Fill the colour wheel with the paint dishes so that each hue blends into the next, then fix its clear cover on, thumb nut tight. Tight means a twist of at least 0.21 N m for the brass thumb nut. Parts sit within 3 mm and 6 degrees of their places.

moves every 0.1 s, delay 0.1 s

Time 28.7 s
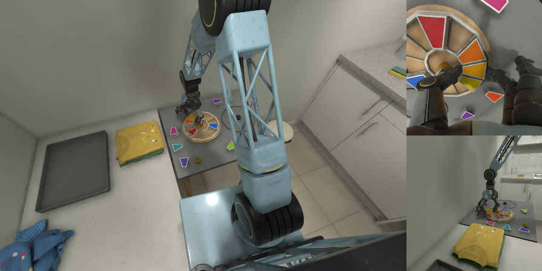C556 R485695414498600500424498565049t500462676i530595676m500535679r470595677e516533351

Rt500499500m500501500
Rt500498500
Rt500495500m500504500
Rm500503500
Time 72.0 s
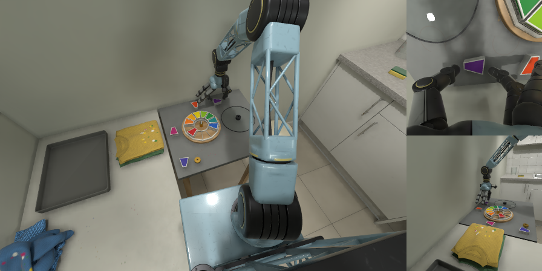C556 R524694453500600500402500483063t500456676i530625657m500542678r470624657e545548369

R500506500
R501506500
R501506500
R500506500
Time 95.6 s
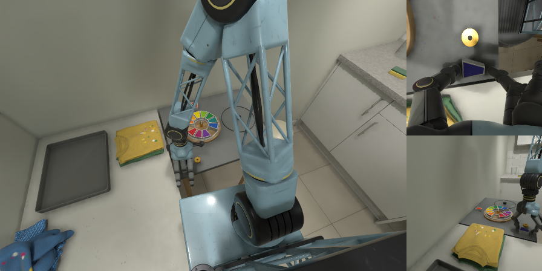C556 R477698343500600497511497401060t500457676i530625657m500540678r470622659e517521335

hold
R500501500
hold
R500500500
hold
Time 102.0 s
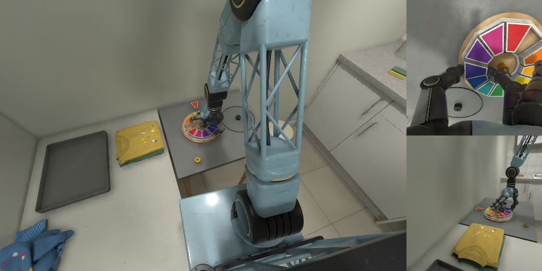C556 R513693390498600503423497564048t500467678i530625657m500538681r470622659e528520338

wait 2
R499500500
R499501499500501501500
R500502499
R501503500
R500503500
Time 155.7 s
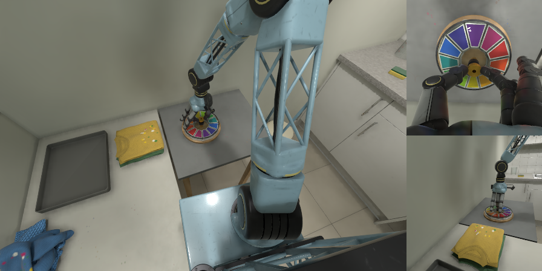C556 R498684402500600500406500467025t500475676i530599675m500523678r470602674e539523344

R500501500
R500501500
R500501500
R500501500
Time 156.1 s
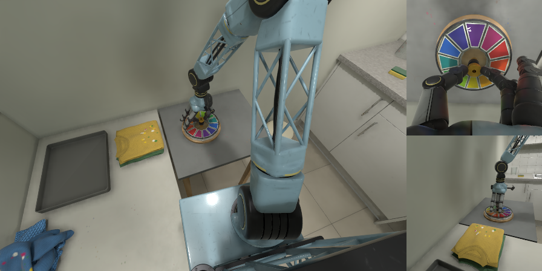C556 R498684402500600500406500467025t500475676i530599675m500523678r470602674e539523344

R500501500
R500501500
hold
R500501499
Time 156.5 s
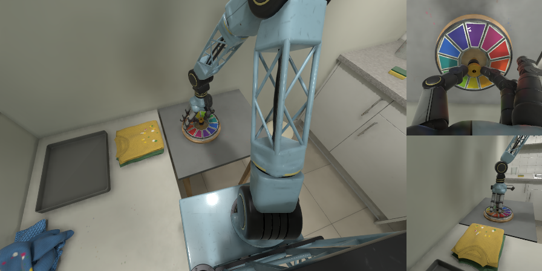C556 R498685402500600500406500467025t500474676i530599675m500523678r470602674e539524344

R500499500
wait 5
R500499499t500507498m500490497r500504498
Rt500502499m500497499r500501499
Rt500499500m500501500r500499500
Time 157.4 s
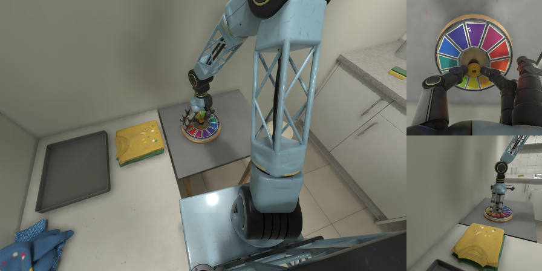C556 R498685402500600500406500467026t500474676i530599675m500523678r470604673e539524344

Rr500499501
Rt500499500m500501500r500496502
hold
Rt500496500i500505497m500504500r500503499
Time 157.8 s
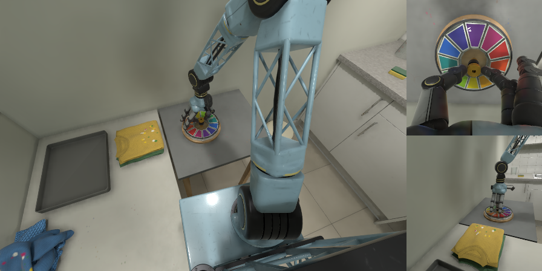C556 R498685402500600500406500467030t500472676i530599675m500525678r470599675e539524344

Rt500495500i500513492r500513492
Ri500518488r500516490
Rt500498500i500517488r500514491
Ri500512490r500510492
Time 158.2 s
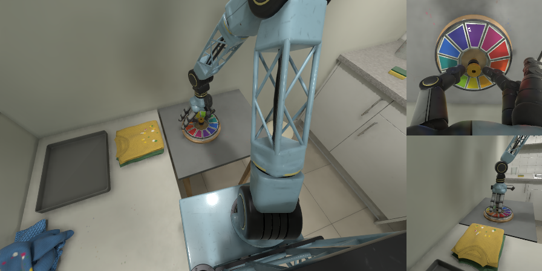C556 R498685402500600500406500467038t500468676i530616664m500529678r470614666e539524344

Rt500501500i500508494r500506495
Rr500505496
Ri500503498
Rr500505496
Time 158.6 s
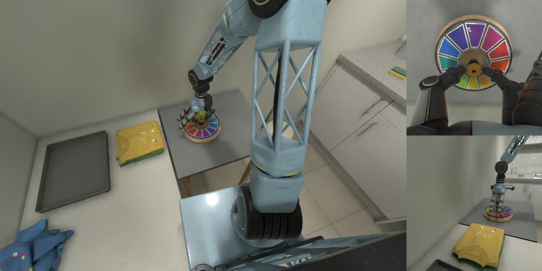C556 R498685402500600500406500467037t500468676i530624658m500529678r470619662e539524344

R500501500r500505495
R500502500
R499503500r500504496
R499502500501500500500r500503497
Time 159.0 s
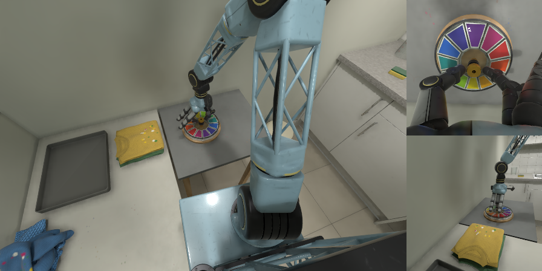C556 R498686402500600500406500467037t500469676i530624657m500529678r470620661e539524345

R500502501r500503497
hold
Rr500503497
Rr500503497
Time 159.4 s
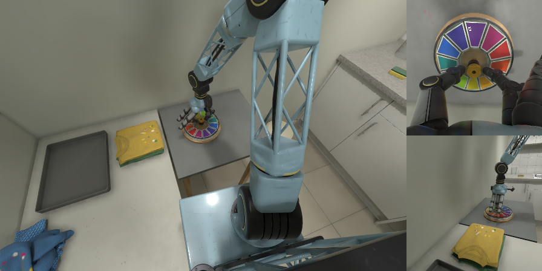C556 R498686402500600501406500467037t500469676i530624657m500529678r470618663e539524345

Rr500503497
Rr500503497
Rt500503500m500497500r500508493
Rt500506500m500494500
Rr500508493
Rt500506500m500494500
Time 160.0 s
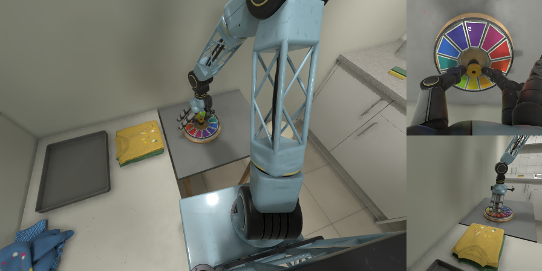C556 R498686402500600501406500467030t500472676i530624657m500525678r470621660e539524345

Rt500502499m500499499
Rt500504498i500499501m500494498r500502498
Rt500507497i500495504m500490496r500497502
Ri500492507r500493506
Ri500492506r500492506
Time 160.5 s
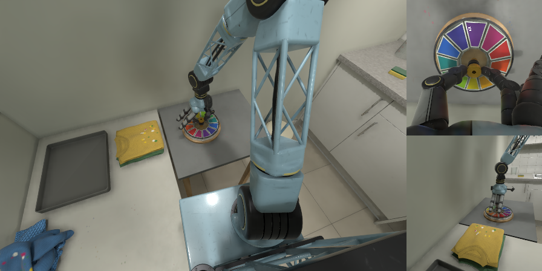C556 R498686402500600501406500467026t500474676i530621660m500523678r470618663e539524345

Ri500492506r500494504
Ri500492506r500495503
Ri500492505r500493504
Ri500492505r500492505
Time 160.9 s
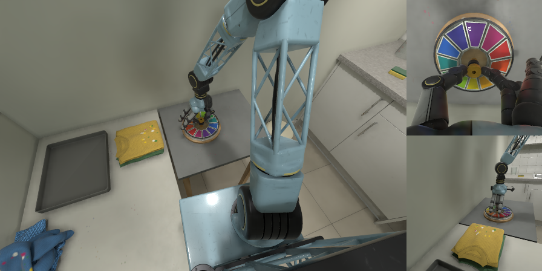C556 R498686402500600501406500467026t500474676i530612667m500523678r470610669e539524345

Ri500493504r500492505
Ri500492504r500493504
hold
Ri500494503
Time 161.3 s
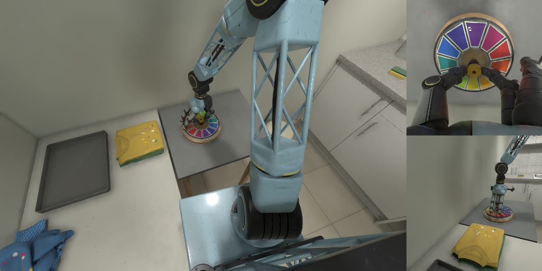C556 R498686402500600501406500467026t500474676i530602673m500523678r470601674e539524345

Ri500494503r500498501
hold
hold
hold
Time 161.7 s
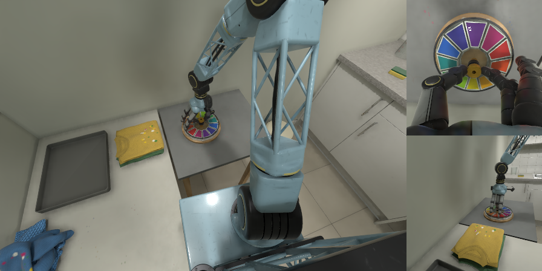C556 R498686402500600501406500467026t500474676i530595676m500523678r470598675e539524345

hold
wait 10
R500500500500502500500
R500500500500507500500
R500499500500513500500
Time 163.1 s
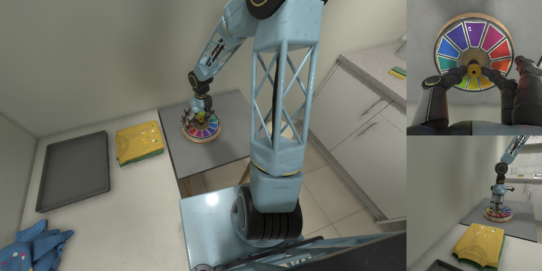C556 R498686402500600501404500471026t500474676i530595676m500523678r470598675e538524345

R500499500500515500500
R500500500500515500500
R500500500500515500500
R500499500500515500500
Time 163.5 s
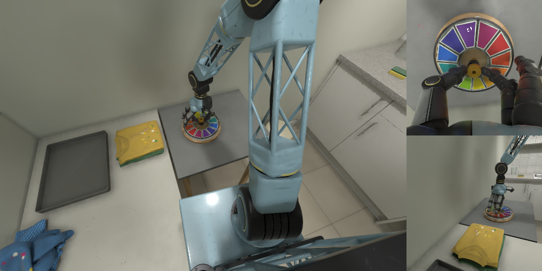C556 R498686402500600501400500494026t500474676i530595676m500523678r470598675e535524344

R500499500500515500500
R500500500500515500500
R500500500500515500500
R500499500500515500500
